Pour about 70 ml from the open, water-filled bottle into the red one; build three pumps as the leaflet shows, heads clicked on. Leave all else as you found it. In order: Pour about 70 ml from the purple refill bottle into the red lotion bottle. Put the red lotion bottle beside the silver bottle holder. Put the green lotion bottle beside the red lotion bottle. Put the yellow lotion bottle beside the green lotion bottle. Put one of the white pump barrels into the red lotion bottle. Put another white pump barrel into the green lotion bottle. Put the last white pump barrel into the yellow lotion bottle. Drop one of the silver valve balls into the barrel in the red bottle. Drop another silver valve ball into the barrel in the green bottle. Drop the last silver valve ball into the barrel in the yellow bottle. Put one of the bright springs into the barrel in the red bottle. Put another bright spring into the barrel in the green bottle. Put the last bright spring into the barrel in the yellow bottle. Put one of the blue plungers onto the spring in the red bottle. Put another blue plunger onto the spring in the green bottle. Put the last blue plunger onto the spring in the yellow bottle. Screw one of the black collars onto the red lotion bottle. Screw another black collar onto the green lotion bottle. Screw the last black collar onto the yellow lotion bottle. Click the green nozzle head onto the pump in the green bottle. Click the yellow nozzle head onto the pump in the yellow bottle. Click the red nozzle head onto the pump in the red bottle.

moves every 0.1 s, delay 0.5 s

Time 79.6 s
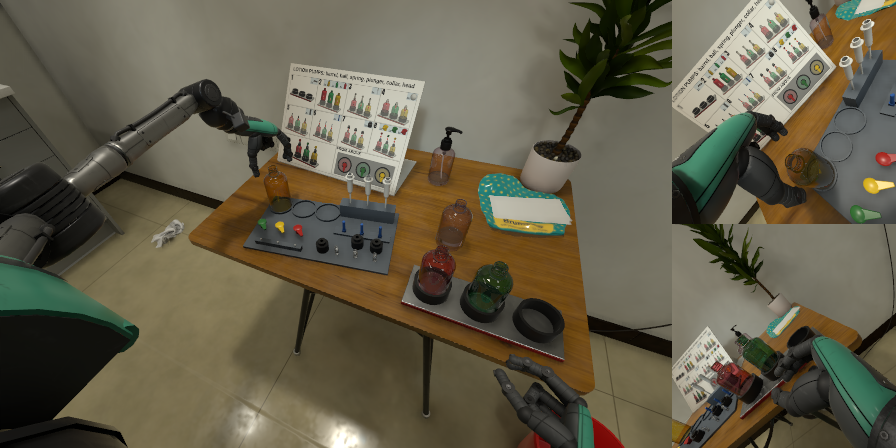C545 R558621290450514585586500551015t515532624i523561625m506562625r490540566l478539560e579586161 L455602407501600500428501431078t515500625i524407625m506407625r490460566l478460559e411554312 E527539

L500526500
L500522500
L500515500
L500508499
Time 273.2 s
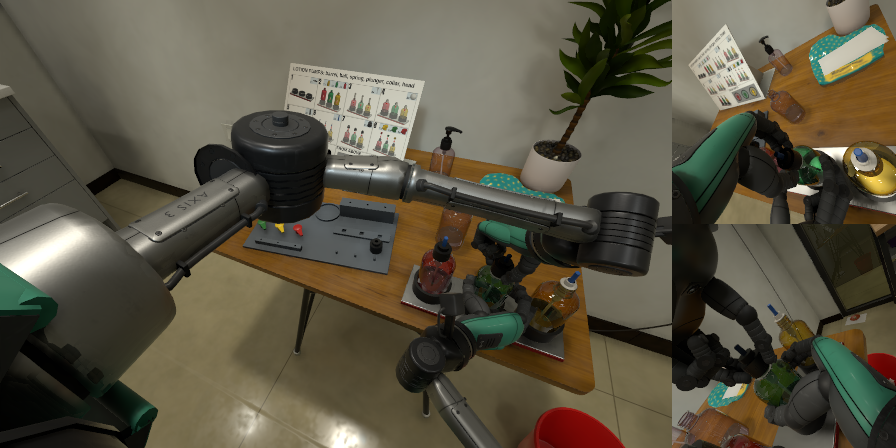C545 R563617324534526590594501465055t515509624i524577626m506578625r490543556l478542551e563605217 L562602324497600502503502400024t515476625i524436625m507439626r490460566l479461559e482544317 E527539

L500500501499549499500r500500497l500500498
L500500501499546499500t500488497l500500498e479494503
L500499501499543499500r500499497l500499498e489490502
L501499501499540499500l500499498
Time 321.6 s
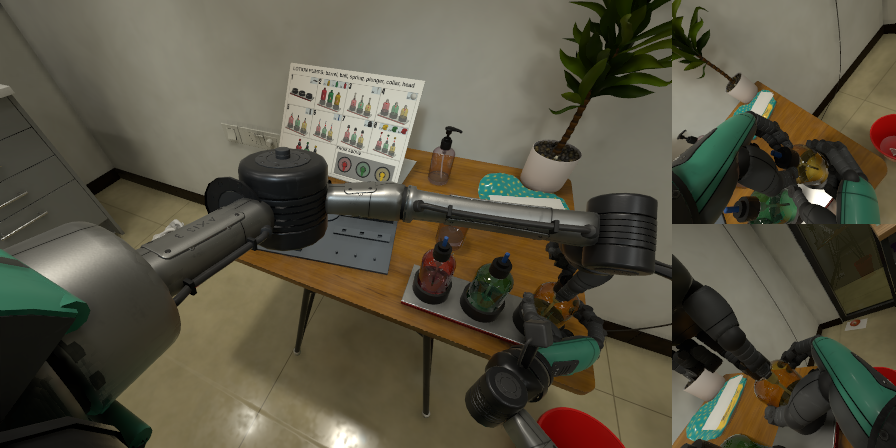C545 R584617314534526590594501465055t514508624i524577626m506578625r490543556l478541551e579601204 L584603313500600502422501437022t516473624i524435625m506436625r490460562l479460556e482553315 E527539

L500500501499544499500
L500499501499538499500t499489497r499499499l500499499e524499489
L500499501500530500500
L500499501500517500500
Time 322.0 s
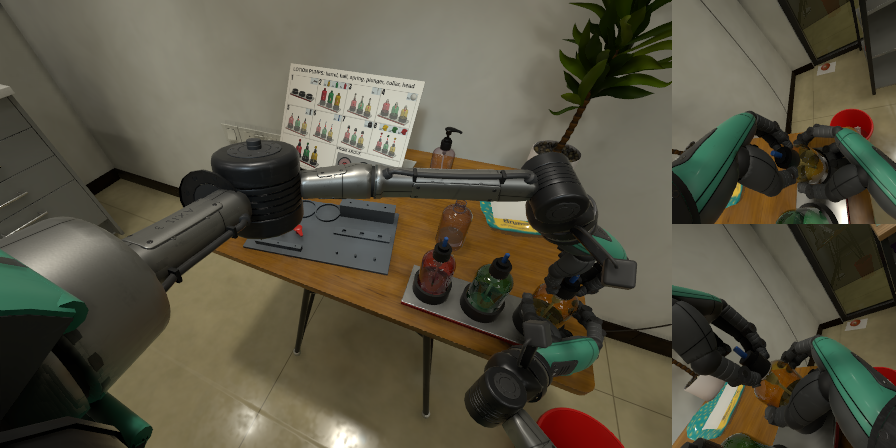C545 R584617314534526590594501465055t514508624i524577626m506578625r490543556l478541551e579601204 L583603313501600502400501495022t516473624i524435625m506436625r490460559l479460553e474552319 E527539

Lr500498499
hold
hold
Lt499495499i500504499m500503499r500501500
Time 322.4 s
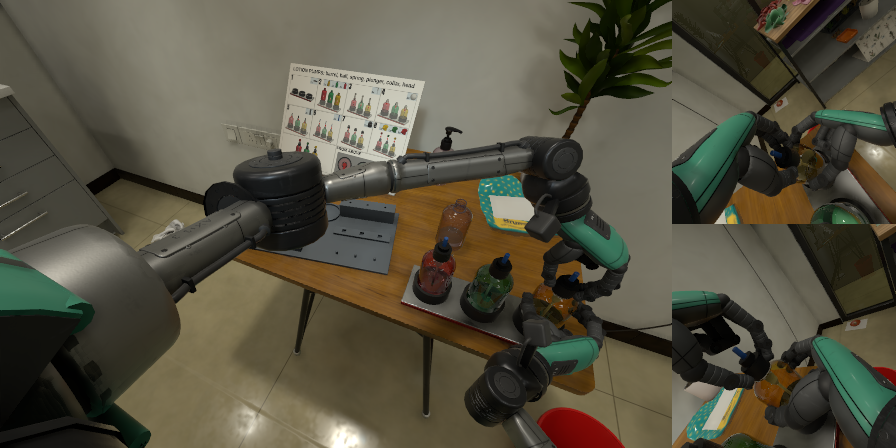C545 R584617314534526590594501465055t514508624i524576626m506578625r490543556l478541551e579601204 L583603314503600500418502557022t516472624i524435625m506436625r490458557l478459552e481554315 E527539

Lt500499500i500501500m500501500
Rt500515499i500495499m500494499 Lt500501500i500499500m500499500
Lt500502500i500498500m500498500
Lt500502500i500498500m500498500
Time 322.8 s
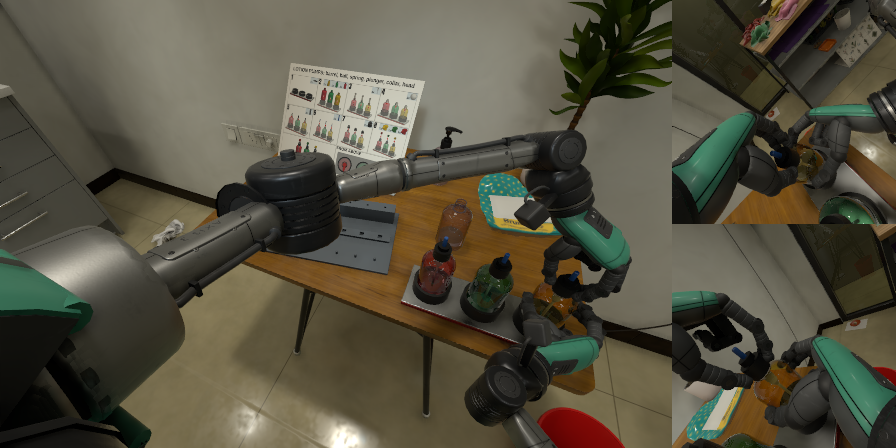C545 R584617314534526590594501465055t514508624i524576626m506578625r490543556l478541551e579601204 L584603314503600500424502565022t515472624i524435625m506436625r490457556l478458551e485553313 E527539

L500499500t500503500i499498500m500498500
Lt500505500i499495500m500493500r500501504l500501503
Li499494500
Lm500496500r500503504l501503504
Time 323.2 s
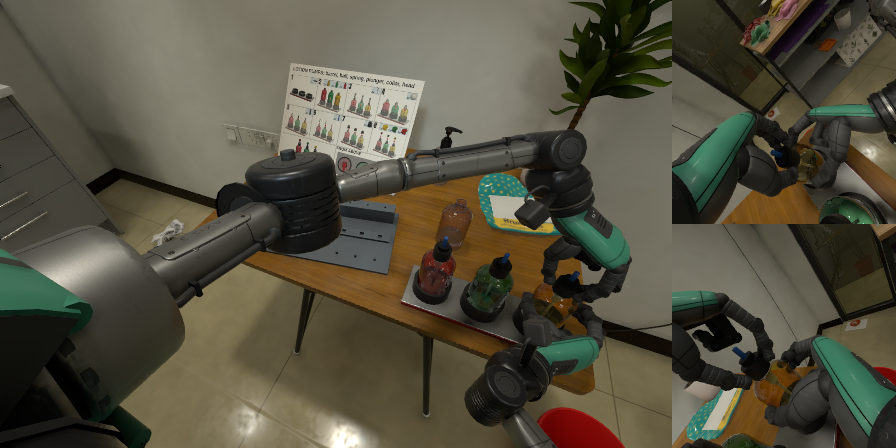C545 R584617314534526590594501465055t514508624i524577625m506578625r490543556l478541551e579601204 L583603314503600500424502565025t516474624i524433626m506434625r490458556l478458551e485553313 E527539

Lt500502500i500499500r500501505l501502503
Ll501501503
Lr500499503
L500500499500495500500r500500502l500500502
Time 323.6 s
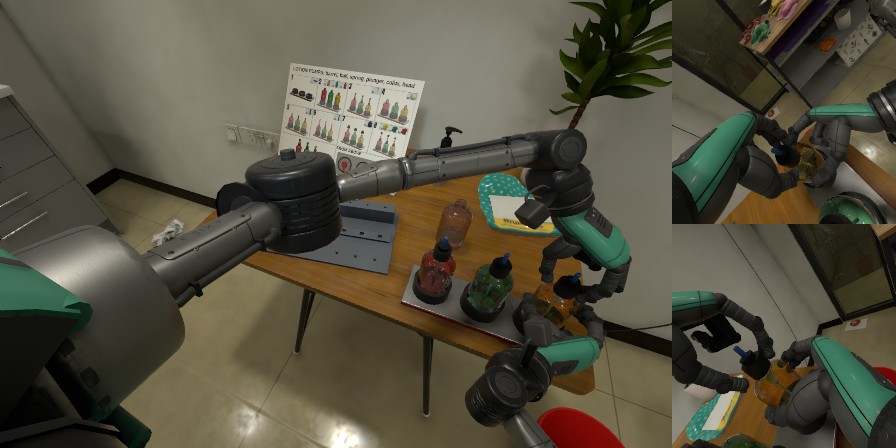C545 R584617314534526590594501465055t514508624i524577625m506578625r490543556l478541551e579601204 L583603314502600500424502565034t515478624i524428626m506428625r490459558l478459553e485553313 E527539

L499500499500485500500r500500502
L499501500500473500500l500500502
L499500500500464500500e475493514
L499500499500459500500
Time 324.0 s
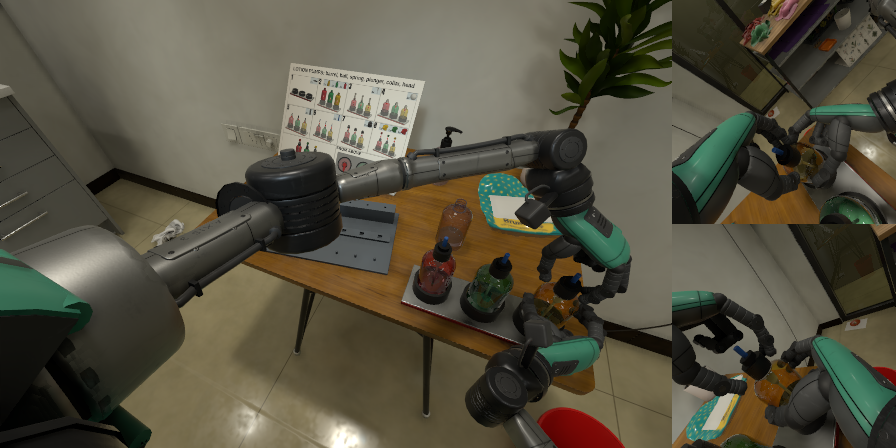C545 R584617314534526590594501465055t514508624i524577625m506578625r490543556l478541551e579601204 L583603314502600500424502565039t515480624i523426626m506426625r490460564l479461557e485553313 E527539

L499500497500456500500e485502505
L500501497500455500500e494515498
L501500498500451500500
L501500499500448500500
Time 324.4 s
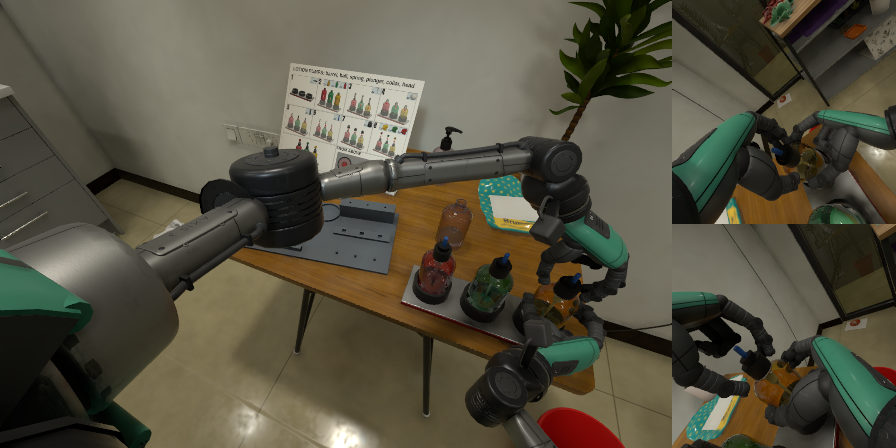C545 R584617314534526590594501465055t514508624i524577625m506578625r490543556l478541551e579601204 L583603314502600500409502542039t515480624i523426626m506426625r490460566l479461559e480554316 E527539

L502499499501446500500
L501500499501446501500i500502500m500501500
L501500499501453501500t500496500i500506500m500505500e535500480
Rt501515499 L500500500501464501500e528494484
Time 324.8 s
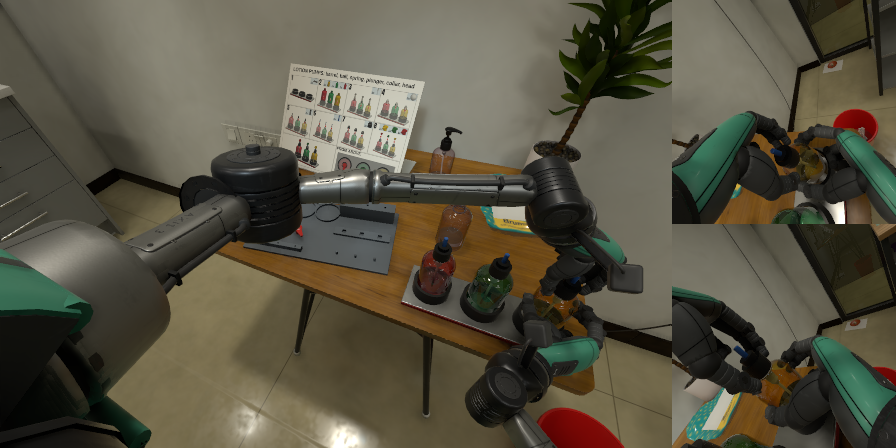C545 R584617314534526590594501465055t514508624i524577625m506578625r490543556l478541551e579601204 L583603314502600502402502481039t515480624i523426626m506426625r490460566l479461560e473554318 E527539

L500500500501478501500i500506500m500505500
Lt499497500i500506500m500505500
L499500500t499497500i500506500m500505500
Lt500497500i500506500m500505500
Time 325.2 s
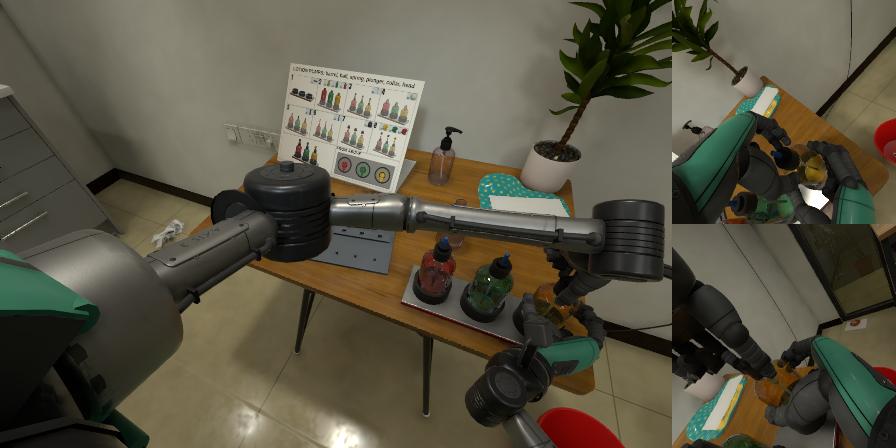C545 R584617314534526590594501465055t514508624i524577625m506578625r490543556l478541551e579601204 L584603313501600502442502419038t515480624i523427626m506427625r490460566l479461560e482557313 E527539

Lt500501500i500501499m500505500
Lt500499500i500503499m500501500
L500500499499507500500t500494499i499505499m500502499l500500499
L499500500499518500500t501488498i499507499m500503498r500500497l501500497
